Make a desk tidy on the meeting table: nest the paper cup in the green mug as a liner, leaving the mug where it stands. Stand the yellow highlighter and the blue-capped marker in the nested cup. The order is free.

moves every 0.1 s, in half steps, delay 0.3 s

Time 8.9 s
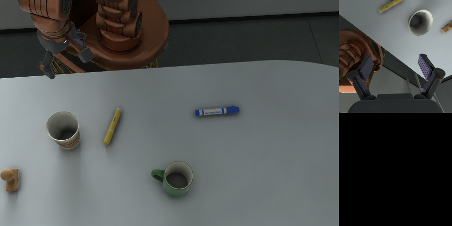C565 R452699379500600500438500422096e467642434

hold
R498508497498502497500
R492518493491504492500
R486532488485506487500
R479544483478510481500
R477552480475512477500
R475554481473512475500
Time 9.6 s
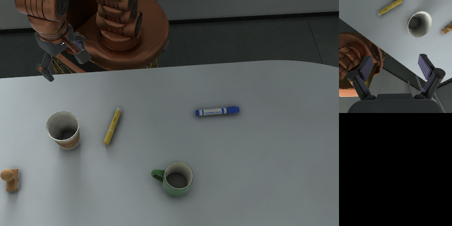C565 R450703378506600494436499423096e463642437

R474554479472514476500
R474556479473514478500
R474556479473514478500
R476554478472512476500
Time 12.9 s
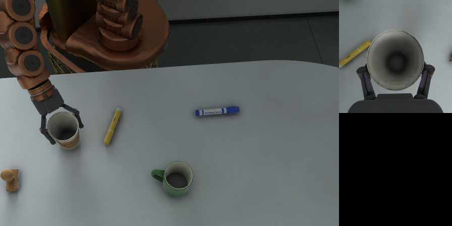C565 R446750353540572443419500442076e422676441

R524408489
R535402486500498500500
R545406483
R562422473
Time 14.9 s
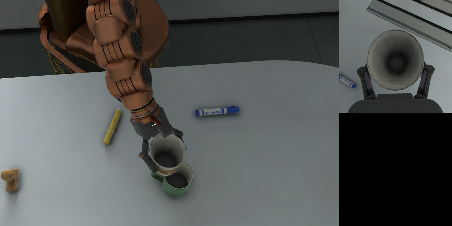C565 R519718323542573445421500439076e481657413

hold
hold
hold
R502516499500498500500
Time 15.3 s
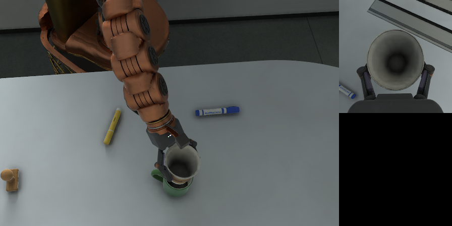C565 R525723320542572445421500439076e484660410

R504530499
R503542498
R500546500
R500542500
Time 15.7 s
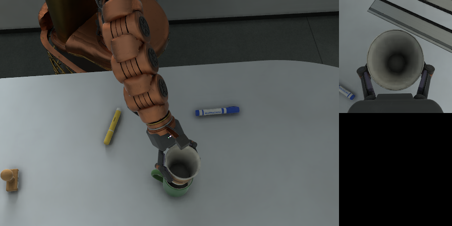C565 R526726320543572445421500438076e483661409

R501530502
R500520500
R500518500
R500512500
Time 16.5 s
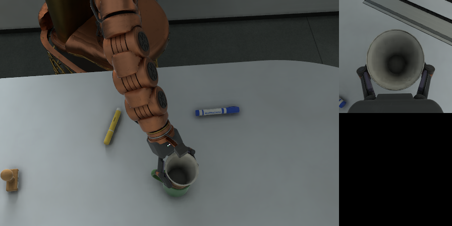C565 R526737320543572445421500438076e483665406

R500502500500500500520
hold
hold
hold
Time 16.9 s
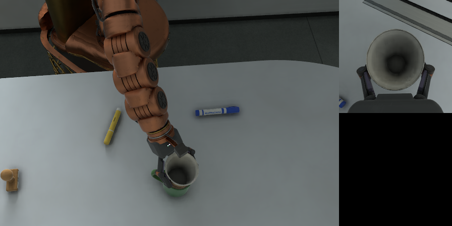C565 R526737320543572445421500439077e483665406

hold
hold
R500498503
R494488509
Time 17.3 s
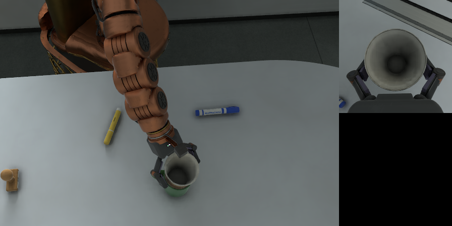C565 R526737320543572445421500438096e483665406

R486476518
R476458531
R471442537
R473430533
R480428523
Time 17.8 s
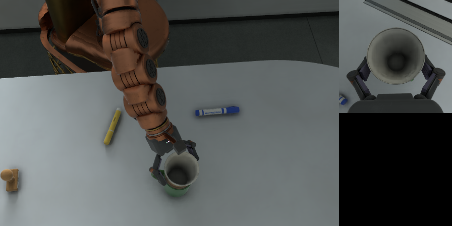C565 R524734323543572445421500439096e481662412

R489440516
R495458506
R498478501
hold
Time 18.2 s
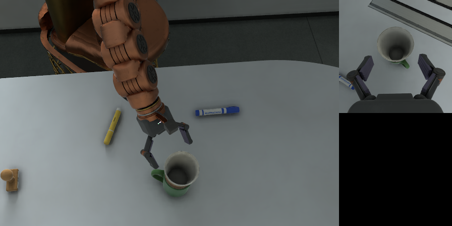C565 R519719330543572445421500439096e479655421

hold
hold
R487508515503508500460
R473516533506516501460
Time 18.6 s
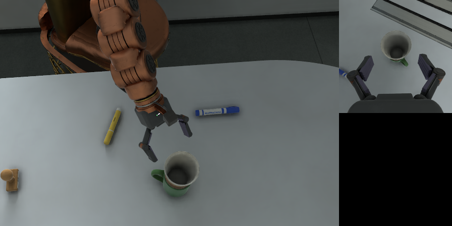C565 R518715330543572445421500439096e479654421

R460524553506526501460
R451534568510532503460
R444536578512536503460
R439540579512538503468
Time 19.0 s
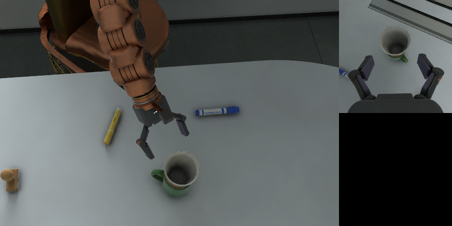C565 R514718335538573443417501445087e480654429

R439538579512538503500
R439540579514538505500e552510568
R439540579514538505500e556514563
R439540579514538505500e552518558
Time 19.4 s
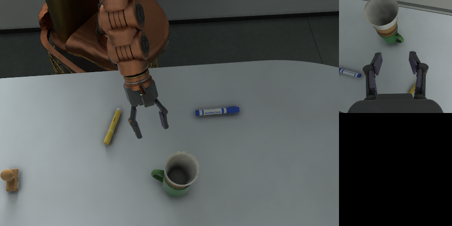C565 R502726351523577440405503468052e485654445

R443542577515538503500e552524548
R448548570515538503500e554530537
R458556560514538502500
R468564544512536503500
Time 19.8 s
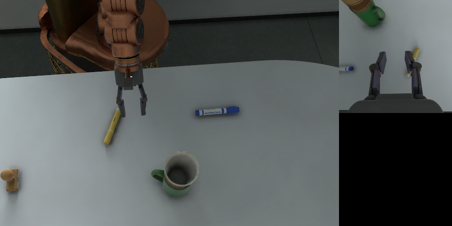C565 R490734367505582443400503495043e494657458

R483558523511530504500
R491546512510520503500
R498526504506510501500
R498508501
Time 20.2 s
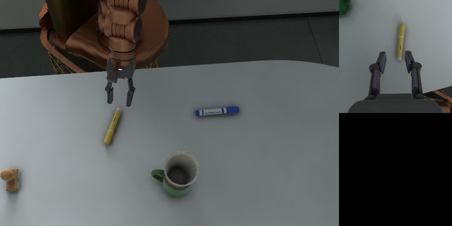C565 R481746378491586450402502521043e504665460

hold
R500500500
R502502499
R499514496
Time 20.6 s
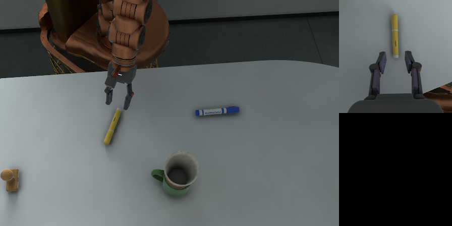C565 R481751379487587453404500528043e506666458

R497526492
R498534491
R497534490
R498532491
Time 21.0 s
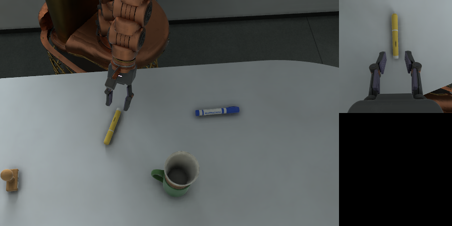C565 R480754378487588454404500528043e505667456

R498528494500502500460
R498518497498502501460
R499508498500500500460
R500502500500500500461
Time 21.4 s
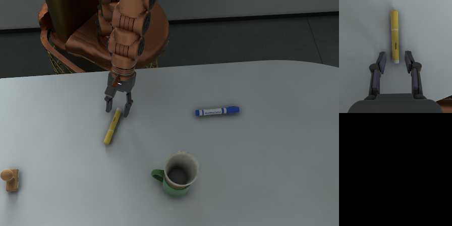C565 R480761376487588454404500528043e504668450

hold
hold
hold
hold
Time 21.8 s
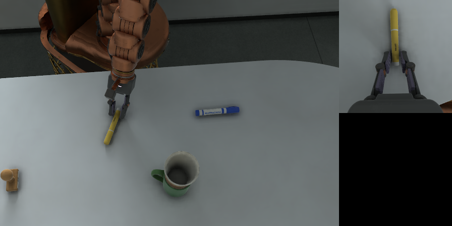C565 R480762376486587453404500528016e504669450

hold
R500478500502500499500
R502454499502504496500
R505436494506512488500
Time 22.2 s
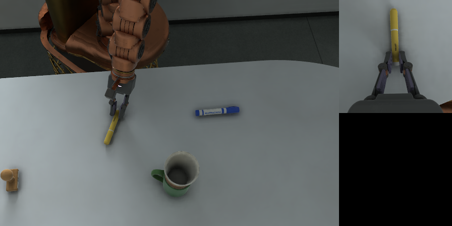C565 R480762376486587453404500528015e504669450

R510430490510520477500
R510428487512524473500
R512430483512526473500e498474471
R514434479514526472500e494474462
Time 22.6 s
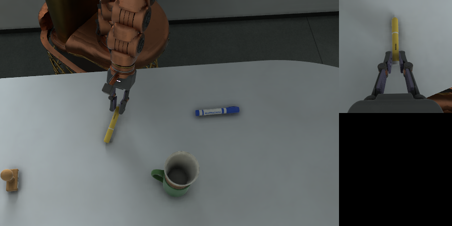C565 R481750376489590458407506537016e506665452

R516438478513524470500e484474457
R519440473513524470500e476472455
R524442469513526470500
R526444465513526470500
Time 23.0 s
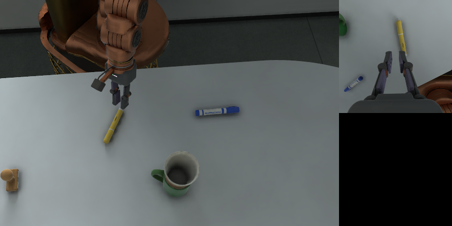C565 R484735372500595468418519554016e506660446

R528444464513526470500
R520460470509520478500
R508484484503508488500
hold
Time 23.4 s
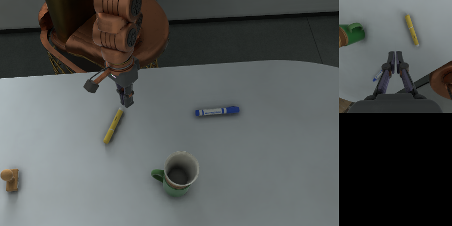C565 R490723366513596476435527571000e501655437

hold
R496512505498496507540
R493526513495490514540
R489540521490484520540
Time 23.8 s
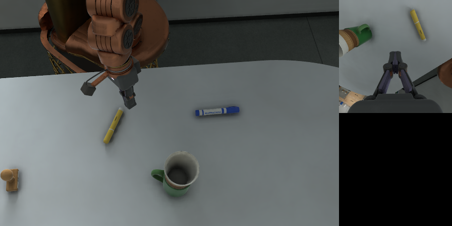C565 R491721364517596476439529574000e498654434

R485550527489478526538
R485556529487476530500
R483558531487476530500
R483556533487476530500
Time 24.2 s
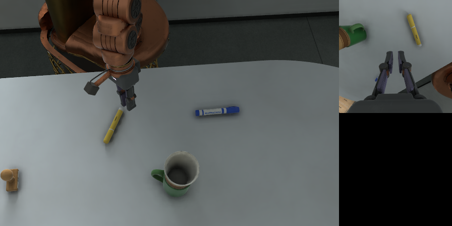C565 R489729368507596472428525565021e504657440

R483554531489476531500
R483554528489478531500
R485552527487478530500
R487542523489482526500
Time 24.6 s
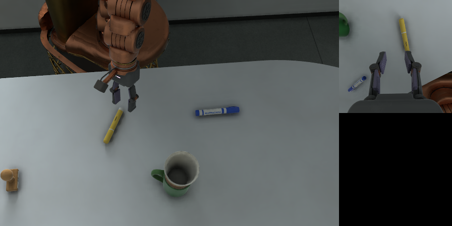C565 R485742374494593463413514548042e509664450

R491528517492488519500
R496512508496494511500
R498504504
hold
